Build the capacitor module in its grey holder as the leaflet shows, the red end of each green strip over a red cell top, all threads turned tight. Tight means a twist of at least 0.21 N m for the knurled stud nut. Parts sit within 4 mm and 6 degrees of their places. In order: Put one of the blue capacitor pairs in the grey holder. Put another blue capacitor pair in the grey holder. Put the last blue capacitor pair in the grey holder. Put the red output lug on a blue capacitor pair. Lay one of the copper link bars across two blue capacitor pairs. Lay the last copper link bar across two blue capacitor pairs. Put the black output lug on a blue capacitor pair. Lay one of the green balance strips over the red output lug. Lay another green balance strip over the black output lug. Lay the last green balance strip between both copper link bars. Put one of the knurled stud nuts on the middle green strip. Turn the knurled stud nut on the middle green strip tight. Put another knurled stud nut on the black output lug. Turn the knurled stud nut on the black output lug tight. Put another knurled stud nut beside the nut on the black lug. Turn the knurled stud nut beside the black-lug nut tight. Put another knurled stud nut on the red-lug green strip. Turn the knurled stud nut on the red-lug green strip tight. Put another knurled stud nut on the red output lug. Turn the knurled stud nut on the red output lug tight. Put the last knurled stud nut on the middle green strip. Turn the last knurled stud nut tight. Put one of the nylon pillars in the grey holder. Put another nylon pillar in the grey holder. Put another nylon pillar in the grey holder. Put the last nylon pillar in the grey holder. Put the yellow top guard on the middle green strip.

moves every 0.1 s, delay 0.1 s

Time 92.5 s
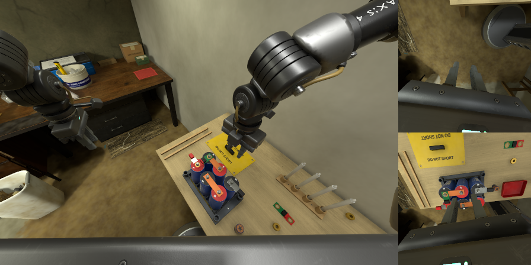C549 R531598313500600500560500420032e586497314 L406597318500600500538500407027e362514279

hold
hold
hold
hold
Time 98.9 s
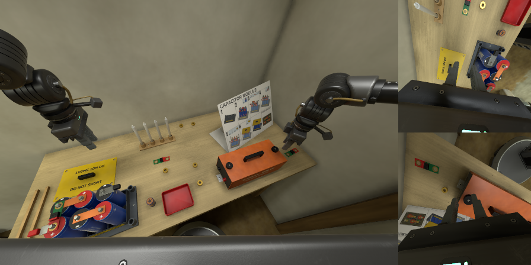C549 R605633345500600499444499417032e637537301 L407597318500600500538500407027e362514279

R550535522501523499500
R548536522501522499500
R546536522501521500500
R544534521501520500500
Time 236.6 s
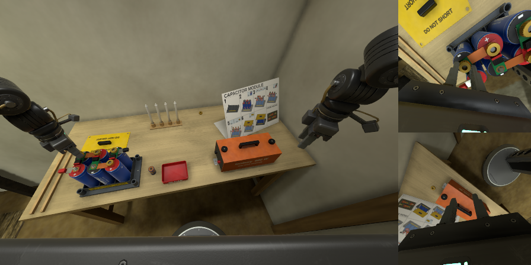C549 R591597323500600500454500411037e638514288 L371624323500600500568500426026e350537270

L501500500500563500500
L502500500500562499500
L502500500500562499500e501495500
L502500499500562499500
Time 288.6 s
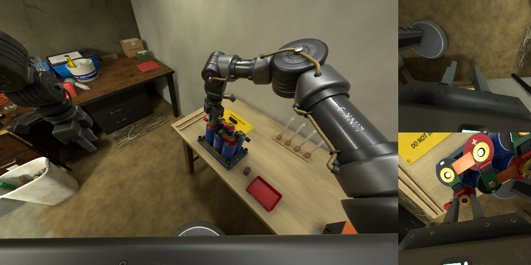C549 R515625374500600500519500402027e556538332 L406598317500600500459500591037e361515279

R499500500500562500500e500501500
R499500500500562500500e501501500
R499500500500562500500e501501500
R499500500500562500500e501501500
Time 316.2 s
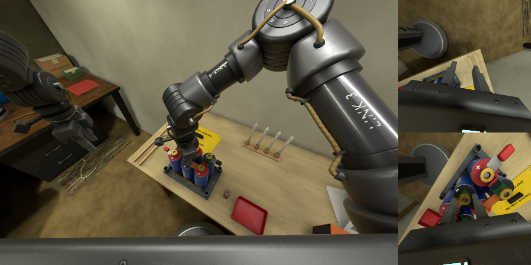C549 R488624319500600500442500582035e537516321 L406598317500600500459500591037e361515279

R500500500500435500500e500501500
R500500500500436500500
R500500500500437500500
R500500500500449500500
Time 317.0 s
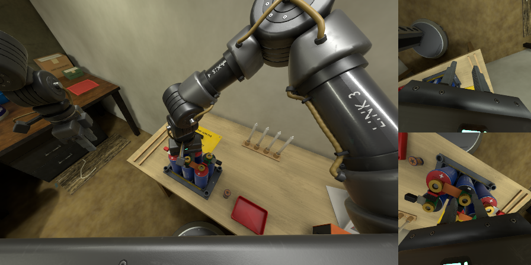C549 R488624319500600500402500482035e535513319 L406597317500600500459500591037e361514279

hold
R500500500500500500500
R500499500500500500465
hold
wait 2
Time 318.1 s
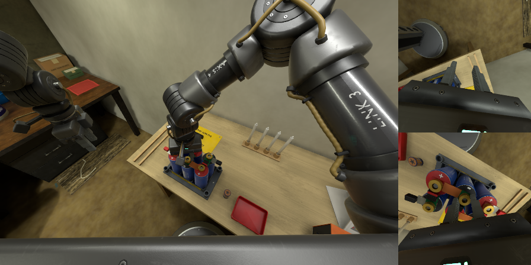C549 R488624319500600500400500493027e536514320 L406597317500600500459500591037e362515279

R501501500500562500500
R501501500500563500500
R501501500500563500500e504511506
R501501500500563500500
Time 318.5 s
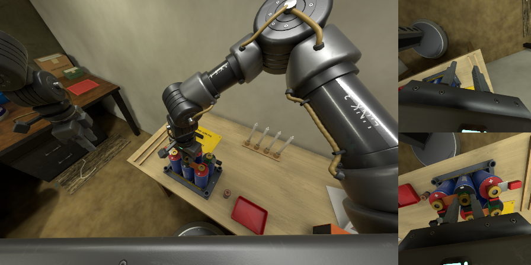C549 R487624319500600500429500571027e539519323 L406597317500600500459500591037e362514279

R501501500500563500500
R501501500500562500500
R501501500500563500500
R501501500500564500500e505511505
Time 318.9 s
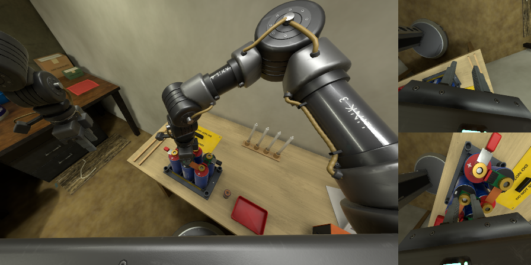C549 R487624319500600500508500600027e541524326 L406598317500600500459500591037e362515279

R501501499500563500500
R501501499500562500500
R501501499500563500500
R501501499500563500500
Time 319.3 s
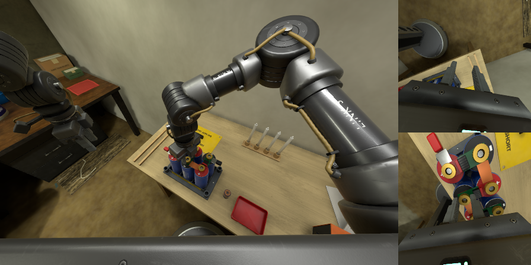C549 R488624319500600500582500558027e542529327 L406598317500600500459500591037e362515279

R501501499500563500500e504511504
R501501499500563500500e502501501
R501501499500563500500e501498500
R501501499500563500500e500501500
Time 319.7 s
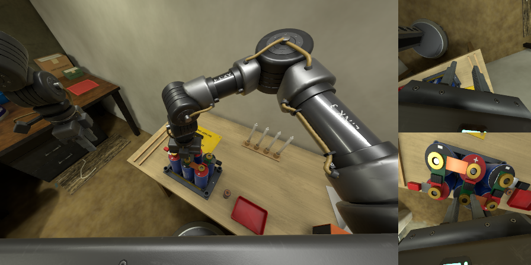C549 R488625319500600500597500474027e543531328 L406598317500600500459500591037e361515279

R500501499500563500500e500499500
R500501499500563501500
R500501499500563501500e502501501
R500500499500563501500e501498500
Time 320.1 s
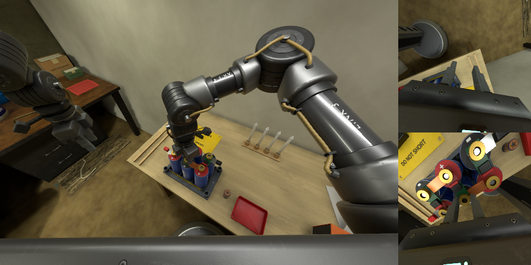C549 R488625319500600501542501409027e543532328 L406597317500600500459500591037e361515279

R500500499499563500500
R500500500499562500500e500504501
R500500500500563500500e498498499
R500500500500550500500
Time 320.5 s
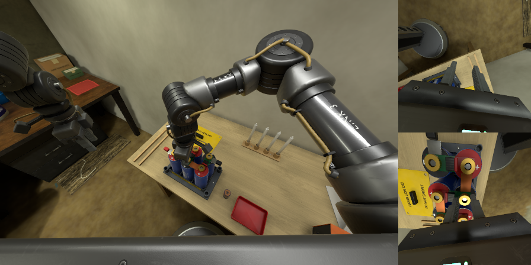C549 R488625319500600500458500409027e543532328 L406598317500600500459500591037e361515279

R500500500500527500500
hold
hold
hold
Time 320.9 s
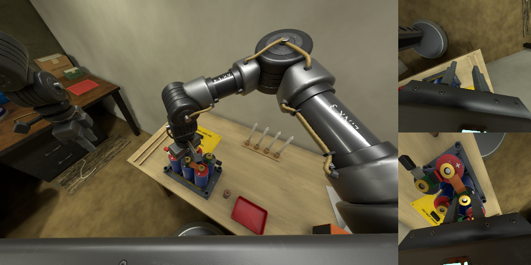C549 R487625319500600500429500429027e543532328 L406598317500600500459500591037e361515279

R500500500500500501510
R500500500500500501508
hold
hold
hold
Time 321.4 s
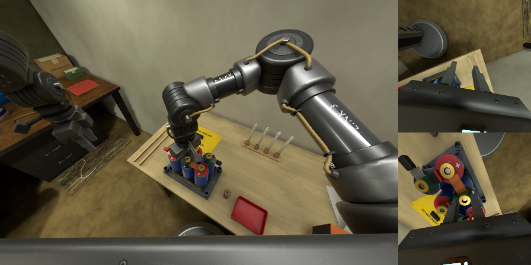C549 R487625319500600500429500429027e543532329 L406598317500600500459500591037e361515279

hold
hold
hold
R501500500500487500500
R501499500500463499500e497490497
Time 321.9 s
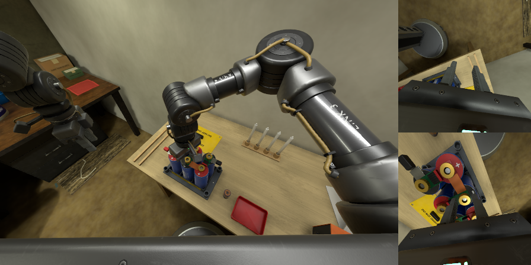C549 R487625319499600500430500429035e543532328 L406598317500600500459500591037e361515279

R500499500500445499500
R500499499500438500500e496485495
R500499499500437500500
R501500500500437500500
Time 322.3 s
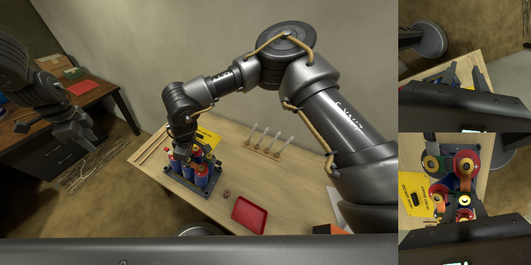C549 R488624319500600500496500400035e542526327 L406598317500600500459500591037e362515279

R500500500500437500500e495487495
R500500500500437500500
R500499500500437500500
R500500500500437500500e495487494
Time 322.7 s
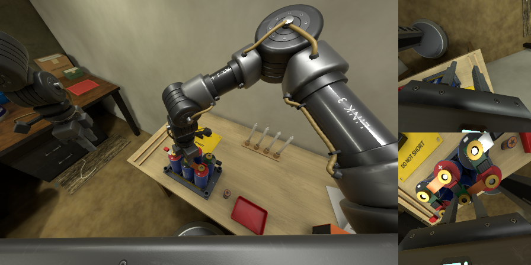C549 R487625319500600500574500433035e540522325 L406598317500600500459500591037e361515279

R500500500500437500500
R500500500500437500500
R500500500500436500500e493487492
R501500500500437500500e496490494
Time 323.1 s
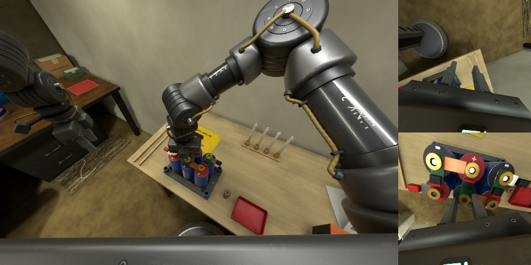C549 R487625319500600500599500514035e537517322 L406598317500600500459500591037e361515279

R501499500500438500500e499497498
R500499499500437500500
R500500500500436500500e501501501
R500500500500437500500
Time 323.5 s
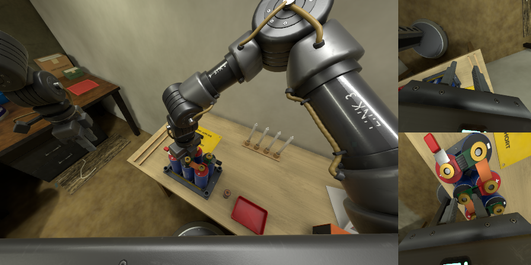C549 R488624319500600500553500585035e536515321 L406597317500600500459500591037e361515279

R500500500500437500500e502503502
R500500500500437500500
R500500500500437500500e502503502
R500500500500437500500
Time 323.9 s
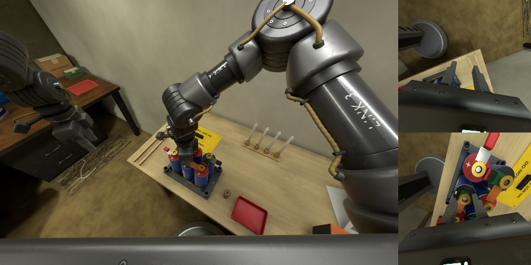C549 R488625319500600500469500595035e536516321 L406598317500600500459500591037e361515279

R500500500500437500500e500499500
R501500500500437500500e501501501
R500500500500437500500
R500500499500437500500
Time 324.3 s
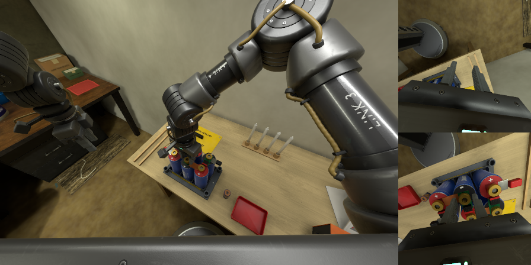C549 R488625319500600500407499537035e537516321 L406598317500600500459500591037e361515279

R500499500500451500500
R500499500500474500500
hold
R501500500500499500500
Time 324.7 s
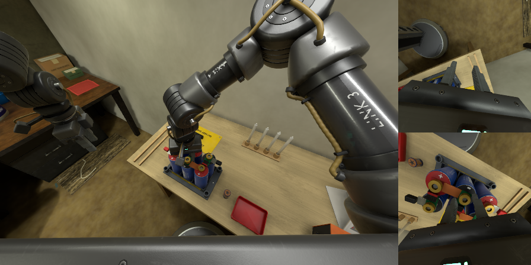C549 R487625319499600500402500482035e535514320 L406598317500600500459500591037e362515279

hold
hold
R500500500500500500465
hold
hold
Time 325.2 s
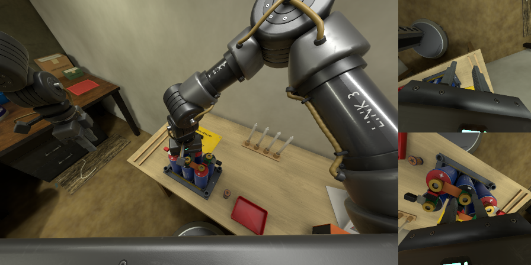C549 R488625319500600500402500481035e535514320 L406598317500600500459500591037e361515279

hold
hold
hold
R501500500500505500500
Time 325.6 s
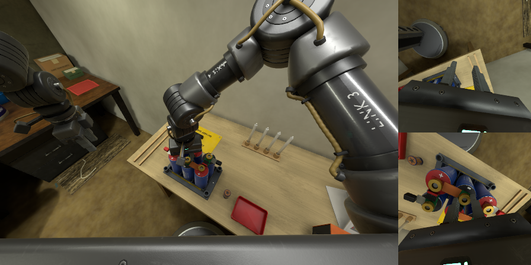C549 R488625319499600500402499481027e535514320 L406598317500600500459500591037e362515279

R501500500500525500500
R501500500500547500500
R501500500500560500500
R501500500500562500500
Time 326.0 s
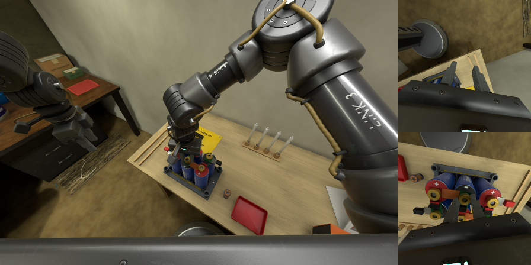C549 R488625319500600500406500534027e537517322 L406598317500600500459500591037e362515279

R501500500500563500500
R501500500500563500500
R501500500500563500500e505510505
R501500500500564500500
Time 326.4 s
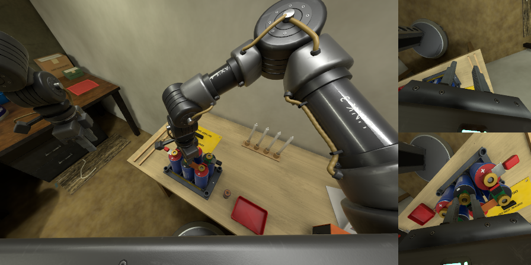C549 R488625319500600500466500594027e540522324 L406598317500600500459500591037e362515279

R501500500500563500500
R501500500500563500500
R501500500500562501500
R501500500500563501500e504511504
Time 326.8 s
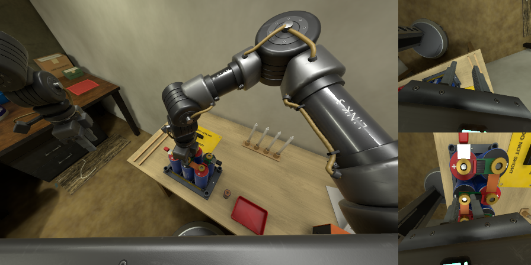C549 R488625319500600500550500587027e542527327 L406598317500600500459500591037e362515279

R500500500500563500500
R500500500500563500500
R500500500500563500500
R500500500500564500500e501502501
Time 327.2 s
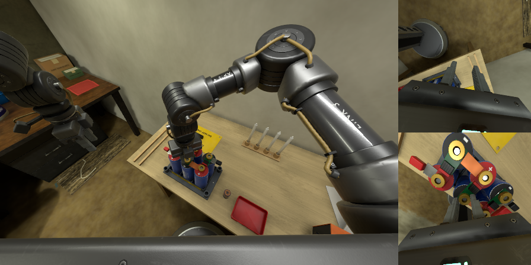C549 R487625319500600501598500517027e543532328 L406598317500600500459500591037e361515279

R500500500500563500500e500499500
R500500500500563500500e500500500
R501500500500564500500e501499500
R501500500500563501500e501499500
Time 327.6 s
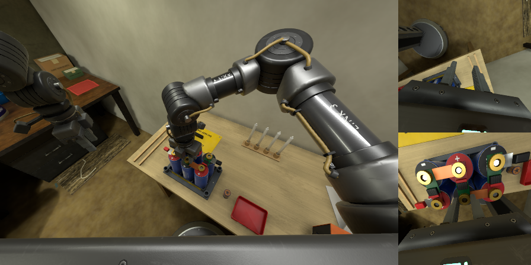C549 R487625319500600500576500435027e543532328 L406598317500600500459500591037e361515279

R501500500500562500500
R500500500500563500500e499497499
R500500500500563500500
R500500500500563500500e500500500
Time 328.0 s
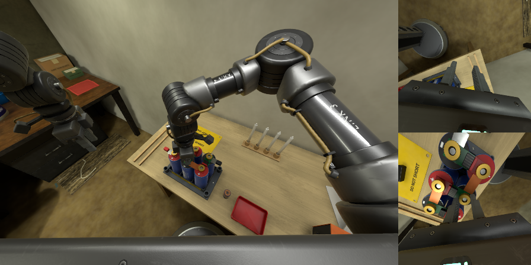C549 R487625319500600500500500400027e543531328 L406597317500600500459500591037e361515279

R500500500500563500500e500499500
R500500500500559500500
R500500500500539500500
hold
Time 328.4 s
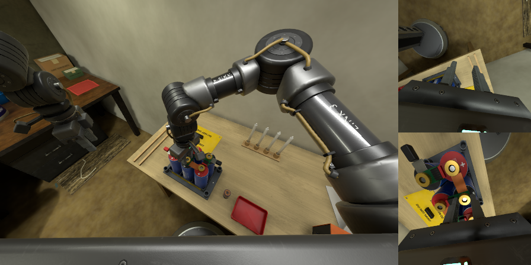C549 R487625319500600500431500428027e543533329 L406598317500600500459500591037e361515279

hold
hold
R500500500500500500510
R500500500500500500508
hold
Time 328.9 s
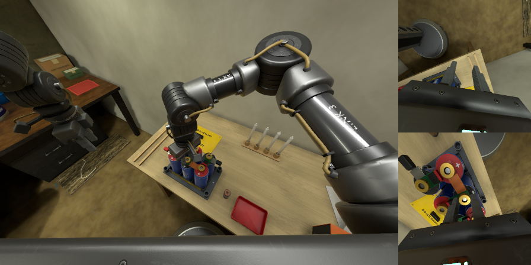C549 R487625319500600500429500430036e543533329 L406598317500600500459500591037e361515279

hold
R501500499500488501500e499494498
R501500499500466500500
R500499500500449500500
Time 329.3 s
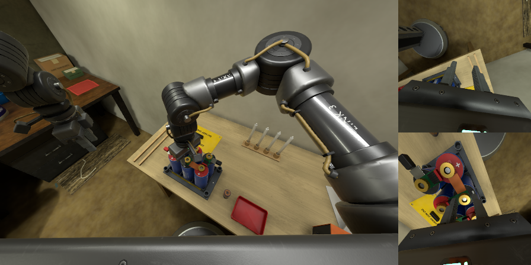C549 R488625319500600500437500422035e543531328 L406598317500600500459500591037e361515279

R500499500500442500500
R500499500500441500500
R500500499500440500500e495487495
R500500500500441500500
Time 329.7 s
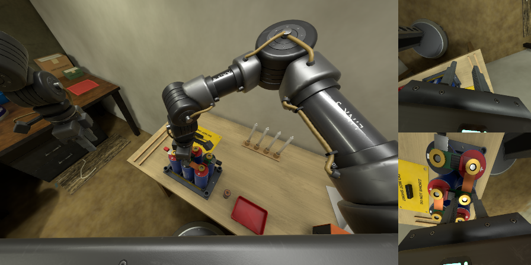C549 R488625319500600500511500401035e541527327 L406598317500600500459500591037e361515279

R500500500500441500500
R500500500500441500500e496488495
R501500500500440500500
R500499500500441500500
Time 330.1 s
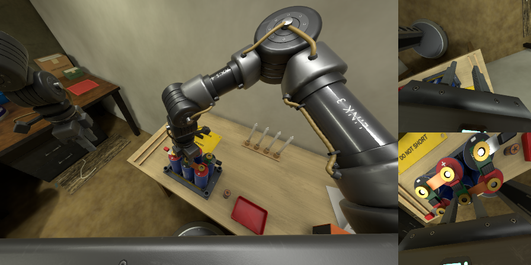C549 R487625319500600500580500441035e539522324 L406597317500600500459500591037e361515279

R500499500500441500500e495487494
R500500500500441500500
R500500500500440500500
R500500499500440500500
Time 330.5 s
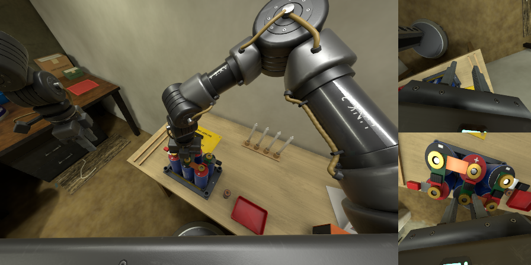C549 R487625319500600500598500518035e537518322 L406598317500600500459500591037e361515279

R501499500500441500500e500495498
R501500500500442500500
R500500500500441500500e501501501
R500500500500453500500
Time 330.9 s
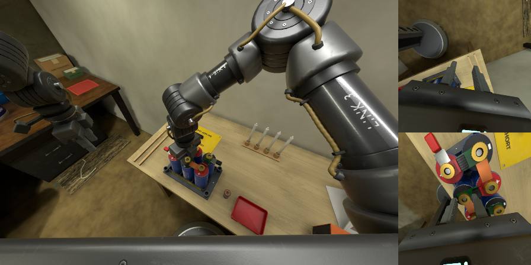C549 R488625319500600500554500584035e536516321 L406598317500600500459500591037e361515279

R500500500500475500500
hold
hold
hold
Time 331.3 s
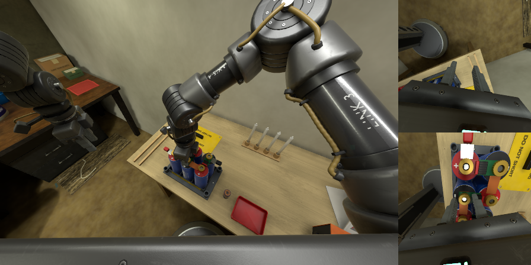C549 R488625319500600501524499597035e536516321 L406598317500600500459500591037e361515279

R500500500500500500465
hold
hold
hold
hold
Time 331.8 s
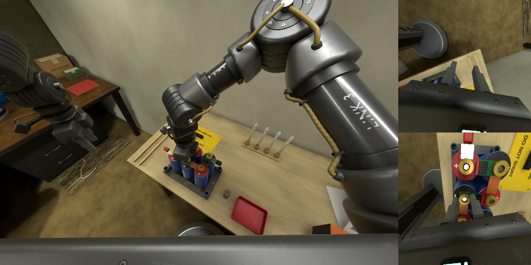C549 R487625319500600500524500597027e536516321 L406598317500600500459500591037e361515279

hold
R500500500500512500500
R500500499500533501500
R501500499500549501500
R501500499500556500500
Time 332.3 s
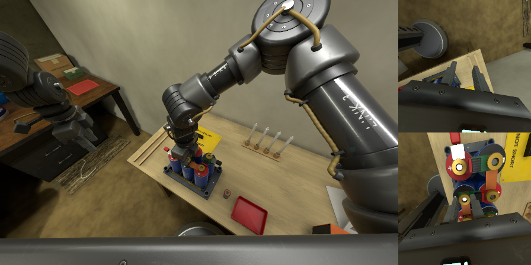C549 R487625319500600501557500582027e538519323 L406598317500600500459500591037e361515279

R500500499499557500500
R500500500500556500500
R500500500500557500500
R500500500500557500500e504509504
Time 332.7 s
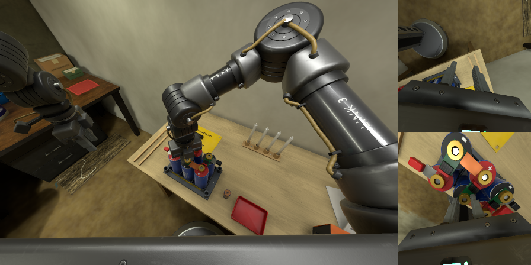C549 R487625319500600500599500517027e540524325 L406598317500600500459500591037e361515279

R500500500500556501500
R500500500500556501500
R501500500500549500500
R501500500500534500500
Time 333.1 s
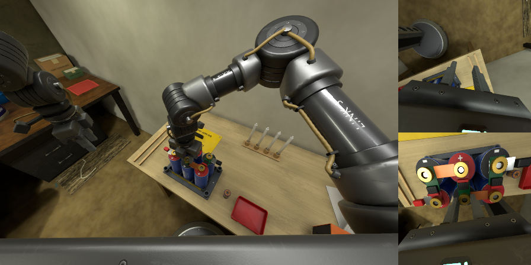C549 R487625319500600500584500445027e542528327 L406597317500600500459500591037e361515279

R501500499500522500500
R501500499500518500500
R501500499500517500500
R501500499500517500500
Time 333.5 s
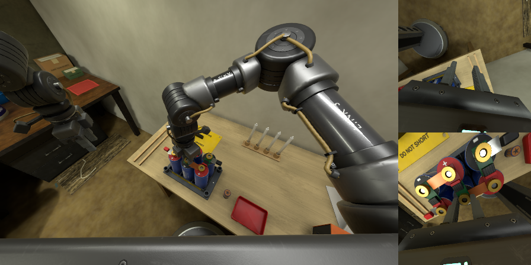C549 R488625319500600500565500424027e543530328 L406598317500600500459500591037e362515279

R501500499500517500500e500500500
R501500499500518500500
R500500499500517500500
R500500499500517500500
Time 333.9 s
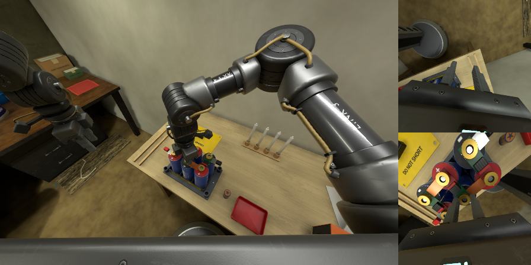C549 R488625319500600501545501411027e543531328 L406598317500600500459500591037e362515279

R501500500500518500500
R501500500500518500500
R500500500500499500500
hold
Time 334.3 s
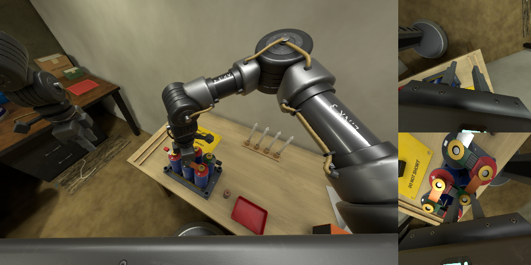C549 R488625319500600501529501404027e543532328 L406598317500600500459500591037e361515279

hold
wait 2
R500500500500500500511
hold
hold
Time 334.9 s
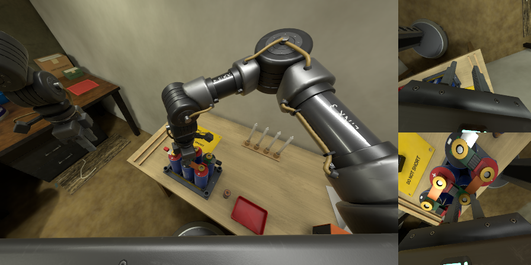C549 R487625319500600501534501406030e542532328 L406597317500600500459500591037e361515279

hold
hold
R506493501500501500500
R514485502500504500500
R530481507500508500500e532483502
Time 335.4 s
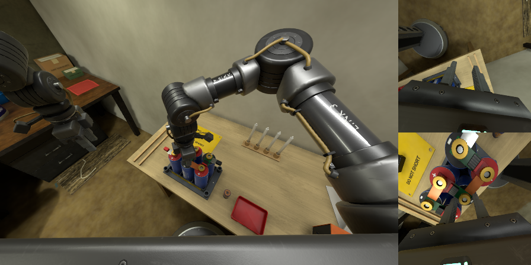C549 R489623319500600501533500406037e545530328 L406598317500600500459500591037e362515279

R547485511500512500500e545476500
R558490513500515500500e554478499
R563494514500517500500
R563497514500517500500
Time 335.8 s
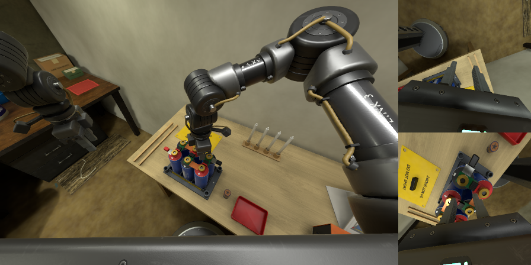C549 R507618324500600501517501401037e566523329 L406597317500600500459500591037e361515279

R563499514499516500500
R562498514499516500500
R563498514500517500500e561498484
R563498514500517500500
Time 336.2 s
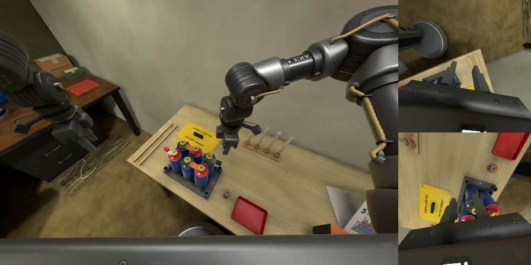C549 R532617330500600500493500400037e592523325 L406598317500600500459500591037e361515279

R563498514500517500500
R562498515500516499500
R563498515500516499500
R563498515500517499500e544504473
